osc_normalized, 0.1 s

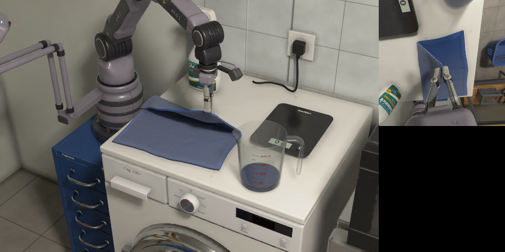R 469 -211 136, -1 1 -100, 14 -99 -1, 3. Camera 1103 -1328 939, -44 70 -56, 86 51 -3

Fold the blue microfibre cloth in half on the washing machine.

[0.086, -0.071, -0.068, -0.005, -0.010, 0.204, 0.87]
